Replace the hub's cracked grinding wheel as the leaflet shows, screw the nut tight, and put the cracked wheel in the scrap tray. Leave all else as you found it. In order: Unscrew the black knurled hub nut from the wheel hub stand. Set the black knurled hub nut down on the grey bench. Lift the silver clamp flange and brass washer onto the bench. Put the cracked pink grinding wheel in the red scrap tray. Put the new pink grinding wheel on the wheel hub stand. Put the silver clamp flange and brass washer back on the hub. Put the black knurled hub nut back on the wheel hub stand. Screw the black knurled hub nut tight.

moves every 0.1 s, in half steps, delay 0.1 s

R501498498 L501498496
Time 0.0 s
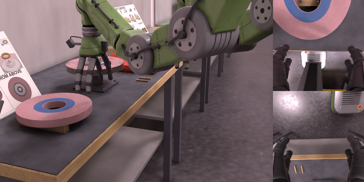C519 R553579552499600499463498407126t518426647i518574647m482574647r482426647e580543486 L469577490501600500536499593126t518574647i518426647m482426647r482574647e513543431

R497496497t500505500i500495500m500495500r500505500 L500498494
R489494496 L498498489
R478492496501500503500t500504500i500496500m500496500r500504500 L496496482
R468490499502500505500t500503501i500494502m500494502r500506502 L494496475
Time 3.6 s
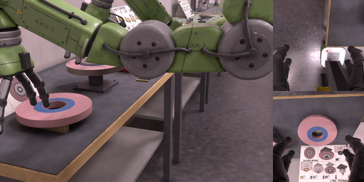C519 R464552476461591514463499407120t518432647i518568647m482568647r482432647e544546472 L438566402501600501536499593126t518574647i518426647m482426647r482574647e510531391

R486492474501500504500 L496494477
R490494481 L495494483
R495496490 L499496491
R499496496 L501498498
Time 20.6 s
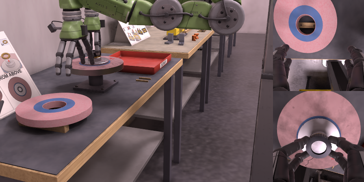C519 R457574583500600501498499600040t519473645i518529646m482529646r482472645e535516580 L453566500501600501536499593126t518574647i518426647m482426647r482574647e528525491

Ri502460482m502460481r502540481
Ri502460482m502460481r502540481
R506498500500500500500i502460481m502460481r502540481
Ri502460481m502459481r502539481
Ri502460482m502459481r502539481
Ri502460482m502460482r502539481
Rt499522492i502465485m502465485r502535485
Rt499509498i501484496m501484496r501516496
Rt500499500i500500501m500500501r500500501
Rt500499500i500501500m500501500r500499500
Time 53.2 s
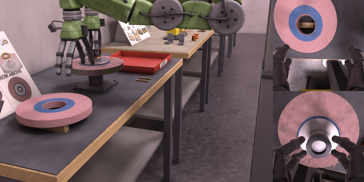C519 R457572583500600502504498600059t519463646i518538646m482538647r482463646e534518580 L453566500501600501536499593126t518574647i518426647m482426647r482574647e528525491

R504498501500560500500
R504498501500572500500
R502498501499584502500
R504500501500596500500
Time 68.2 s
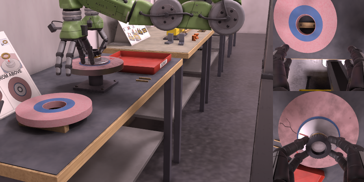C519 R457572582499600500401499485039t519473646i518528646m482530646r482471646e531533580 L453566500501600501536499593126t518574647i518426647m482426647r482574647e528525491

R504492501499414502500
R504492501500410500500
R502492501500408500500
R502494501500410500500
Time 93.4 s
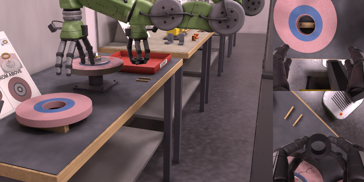C519 R505582573501600499536499407041t519472646i518528646m482528646r482472646e578540577 L453566501500600501536499593126t518574647i518426647m482426647r482574647e528525491

R502526501499538502500i502464485m502464484r502535485
R502524501499538502500i502464485m502464484r502535485
R502526501500538500500i502464485m502464484r502535485
R502526501500538500500i502464485m502464484r502535485
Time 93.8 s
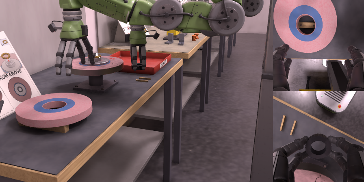C519 R505589573501600499503499400041t519472646i518528646m482528646r482472646e579546577 L453566501500600501536499593126t518574647i518426647m482426647r482574647e528525491

R502526501499538502500i502464485m502464484r502535485
R502528501499540502500i502464485m502464484r502535485
R502526501500538500500i502464485m502464484r502535485
R501526503500532500500i502464485m502464484r502535485
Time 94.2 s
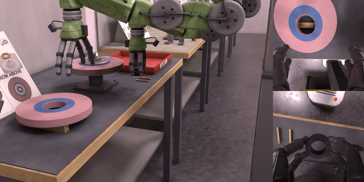C519 R505595573500600498474499403041t519472646i518528646m482528646r482472646e579551577 L453566501500600501536499593126t518574647i518426647m482426647r482574647e528525491

R501526503500524500500i502464485m502464484r502535485
R502526501500514500500i502464485m502464484r502535485
R500524500i502464485m502464484r502535485
R502522501i503464485m502464484r503535485
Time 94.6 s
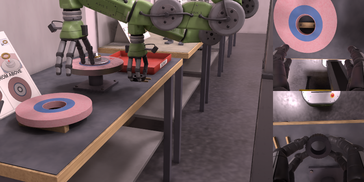C519 R504601573500600499463499407041t519472646i518528646m482528646r482472646e579554578 L453566501500600501536499593126t518574647i518426647m482426647r482574647e528525491

R502520501i503464485m503464484r503535485
R502516501i503464485m503464484r503535485
R502514501i503464485m503464484r503535485
R502510501i503464485m503464484r503535485
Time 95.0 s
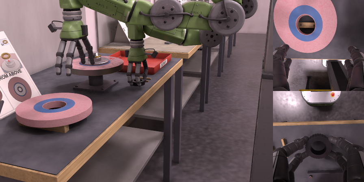C519 R504606573500600499463499407041t519472646i518528646m482528646r482472646e580556578 L453566501500600501536499593126t518574647i518426647m482426647r482574647e528525491

R502504501i503464485m503464484r503535485
R503502499i503464485m503464484r503535485
Ri503464485m503464484r503535485
Ri503464485m503464484r503535485
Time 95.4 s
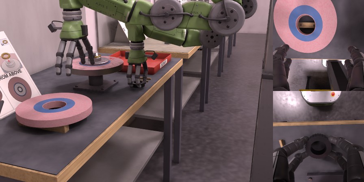C519 R504607573500600499463499407041t519472646i518528646m482528646r482472646e580557578 L453566501501600501536499593126t518574647i518426647m482426647r482574647e528525491

R502496501i503464485m503464484r503535485
Ri503464485m503464484r503535485
R502500501i503464485m503464484r503535485
R502504501t499524492i503464485m503464484r503535485
R504504501i503464485m503464484r503535485
R504504501i503464485m503464484r503535485
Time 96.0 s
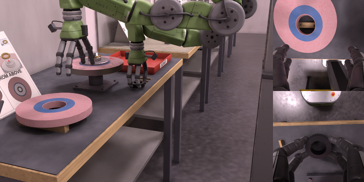C519 R504608573500600499463499407041t519471646i518528646m482528646r482471646e580557578 L453566501501600501536499593126t518574647i518426647m482426647r482574647e528525491

Ri503465485m503464484r503535485
R503502499i503465485m503464484r503535485
Ri503465485m503464484r503535485
R503500499i503465485m503464484r503535485
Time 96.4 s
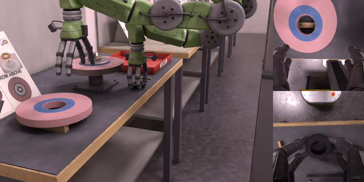C519 R504608573500600499463499407041t519471646i518528646m482528646r482471646e580557578 L453566501501600501536499593126t518574647i518426647m482426647r482574647e528525491

R502500501i503465485m503464484r503535485
R502502501i503465485m503464484r503535485
Ri503465485m503464484r503535485
R502500501i503465485m503464484r503535485
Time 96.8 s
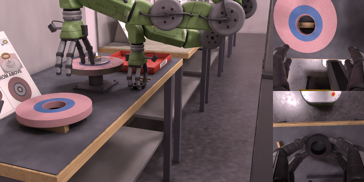C519 R504609573500600499463499407041t519471646i518528646m482528646r482471646e580558578 L453566501501600501536499593126t518574647i518426647m482426647r482574647e528525491

R502500501i503465485m503464484r503535485
R502502501i503465485m503464484r503535485
Ri503465485m503464484r503535485
R502498501i503465485m503464484r503535485
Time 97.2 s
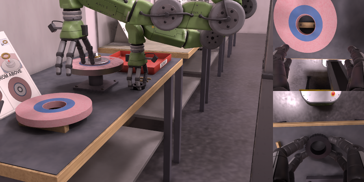C519 R504610573500600498463498407041t519471646i518528646m482528646r482471646e580558578 L453565500500600501536499593126t518574647i518426647m482426647r482574647e528525491

Ri503465485m503464484r503535485
Ri503465485m503464484r503535485
Ri503465485m503464484r503536485
Ri503465485m503464484r503536485
Ri503465485m503464484r503535485
Rt499519494i503473490m503472490r503528490
Rt500506499i501490498m501490498r501510498
Rt500499500i500501500m500501500r500499500
Rt500499500i500501500m500501500
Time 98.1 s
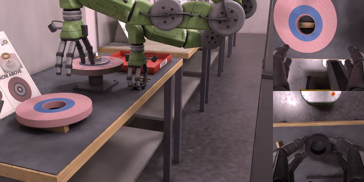C519 R504609573500600499463499407045t519469647i518530646m482530646r482469646e580558578 L453566501501600501536499593126t518574647i518426647m482426647r482574647e528525491

Rt500499500i500501500m500501500r500499500
Rt500498500i500502500m500502500r500499500
Rt500495500i500506500m500506500r500495500
Rt499489500i500512500m500512500r500489500
Rt499492500i500509500m500513500
Rm500511500r500495500
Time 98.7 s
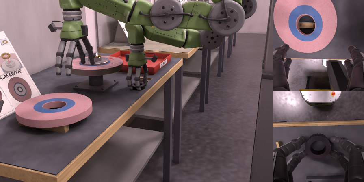C519 R504609573500600499463499407062t519461647i518538646m482538646r482462646e580558578 L453566501501600501536499593126t518574647i518426647m482426647r482574647e528525491

Rm500507500
hold
Rm500501500
hold
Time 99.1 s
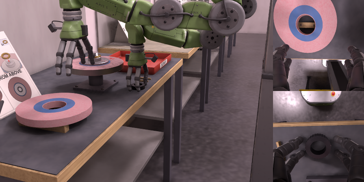C519 R504609573500600499463499407066t518459647i518541646m482545646r482459646e580558578 L453566501501600501536499593126t518574647i518426647m482426647r482574647e528525491

Rm500498500
Rm500496500
Rm500495500
R503500499
R503502499
R502502501m500498500
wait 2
R502494501m500498501
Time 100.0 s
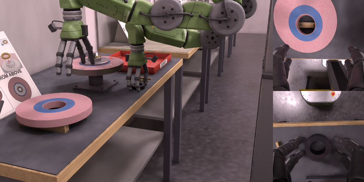C519 R504610573500600499463499407066t518459647i518541646m482542646r482459646e580558578 L453566500500600501536499593126t518574647i518426647m482426647r482574647e528525491

R502486501r500501501
R502474501m500499500
R503466499m500501500
R504456499
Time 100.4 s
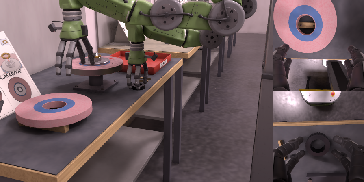C519 R504606573500600499463499407066t518459647i518541646m482540647r482459647e580556578 L453566501501600501536499593126t518574647i518426647m482426647r482574647e528525491

R504448499
R502440501
R502434501500500500500
R504432501
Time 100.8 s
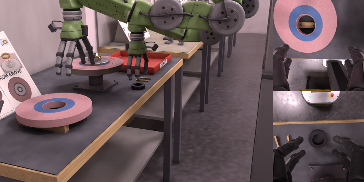C519 R504594573499600499463498407066t518459647i518541646m482541647r482459647e578551577 L453566500501600501536499593126t518574647i518426647m482426647r482574647e528525491

R504430501
R502430501
R498430499
R489434500
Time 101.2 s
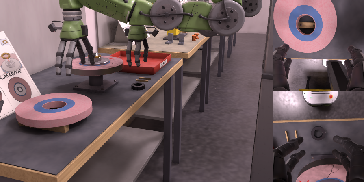C519 R504581573499600498463498407066t518459647i518541646m482541647r482460647e577543577 L453566501501600501536499593126t518574647i518426647m482426647r482574647e528525491

R477438504
R461450509
R446464514
R437480515e441468504
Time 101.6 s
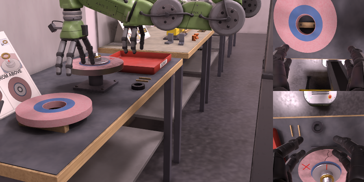C519 R499568573499600499463499407066t518459647i518541646m482541647r482460647e571532577 L453565500500600501536499593126t518574647i518426647m482426647r482574647e528525491

R435492515e441476504
R435498515e443478505 Le498502499
R435500515e445478506 Le497506501
R435496515e441482504
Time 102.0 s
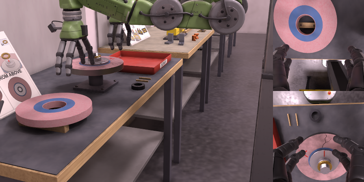C519 R483565577501600499463499407066t518459647i518541646m482541647r482460647e554524578 L453566501500600501537499593126t518574647i518426647m482426647r482574647e528525491

R435496515e440484506
R434496512e442482507
R434496512
R440498512
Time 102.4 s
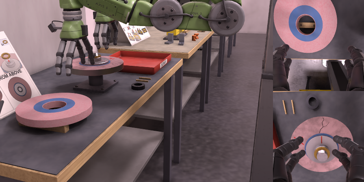C519 R468565580501600499463499407066t518459647i518541646m482541647r482460647e541519580 L453566500500600501537499593126t518574647i518426647m482426647r482574647e528526491

R449500511
R465510509
R480518508
R492522504
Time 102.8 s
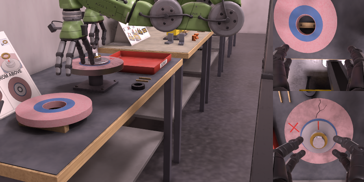C519 R458566582501600499463499407066t518459647i518541646m482541647r482460647e533517581 L453566500500600501537499593126t518574647i518426647m482426647r482574647e528526491

R499518502
R502510501
R504504501
hold
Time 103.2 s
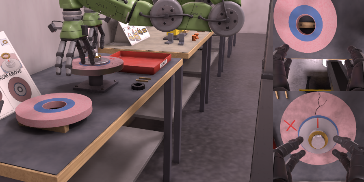C519 R457569582500600499463499407066t518459647i518541646m482541647r482460647e533519581 L453566500500600501536499593126t518574647i518426647m482426647r482574647e528526491

hold
Rt500503500i500497501m500497500r500503500
R504502501i500495500m500495499r500505499
R504508501t500513498i500481497m500481497r500519496
R504510501t500502500i500497500m500497500r500503500
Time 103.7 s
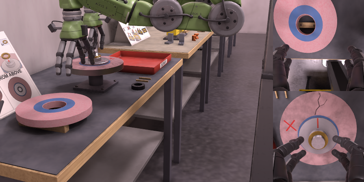C519 R457570582499600499463499407059t518462647i518537647m482537646r482464647e533519581 L453566500501600501536499593126t518574647i518426647m482426647r482574647e528526491

R504510499i500503501m500503501r500496501
R504508499
R504510501i500504500m500504500
R504510501
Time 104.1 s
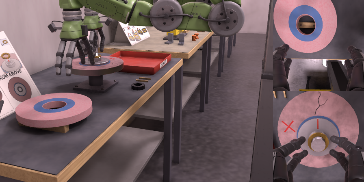C519 R457572582499600499463498407056t518463647i518535647m482535647r482465647e534520581 L453566500501600501536499593126t518574647i518426647m482426647r482574647e528526491

R504510501
R504510501
R504510501
R504510499
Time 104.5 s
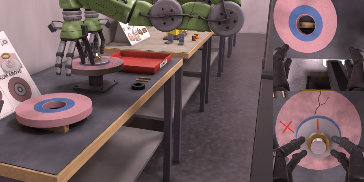C519 R457575582500600499463499407058t518463647i518537647m482537646r482463647e534522581 L453566500501600501536499593126t518574647i518426647m482426647r482574647e528526491

R503510499
R502510501
R504508501
R506508502
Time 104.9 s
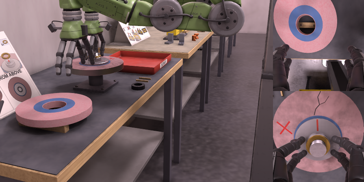C519 R457578582500600499463499407058t518463647i518537647m482537646r482463647e534524581 L453566500501600501536499593126t518574647i518426647m482426647r482574647e528526491

R504510501
R504506501
hold
hold
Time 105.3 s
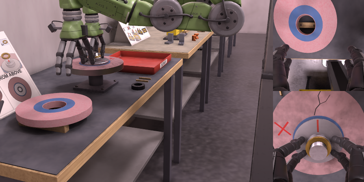C519 R458579582499600499463499407058t518463647i518537647m482537646r482463647e534524581 L453566500501600501536499593126t518574647i518426647m482426647r482574647e528526491

Rt500503500i500497500m500497500r500503500
R503498499t500504499i500494499m500494499r500506499
Rt500515497i500479496m500479496r500521495
Rt500526492i500464488m500464488r500536487
Rt500531488i500459481m500459481r500543480
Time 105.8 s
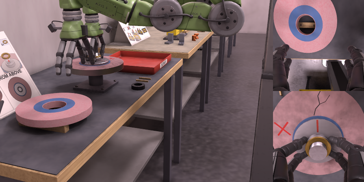C519 R457579582499600499463499407042t518470646i518528645m482528645r482470646e534524580 L453566501501600501536499593126t518574647i518426647m482426647r482574647e528526491

R504496501t500529489i500461482m500461482
hold
Rm500461482r500541481
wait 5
R504494501
hold
hold
R504492499
R504490499
R504488499
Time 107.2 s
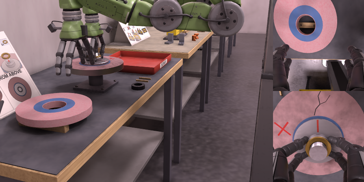C519 R458579582500600499463499407040t519472645i518528645m482527645r482472645e535525580 L453566501501600501536499593126t518574647i518426647m482426647r482574647e528526491

R504486499
R504484499
R504484499
R504484501
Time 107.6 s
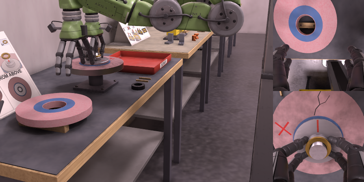C519 R458578582499600499463499407040t519472645i518528645m482527645r482471645e535524580 L453566501501600501536499593126t518574647i518426647m482426647r482574647e528526491

R504482501
R504482499
R504482499
R504482499
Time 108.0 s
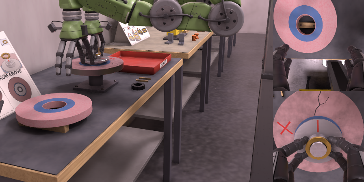C519 R458577582499600499463499407040t519472645i518528645m482527645r482472645e534523580 L453566501501600501536499593126t518574647i518426647m482426647r482574647e528526491

R504480499
R504480499
R504480499
R504480499
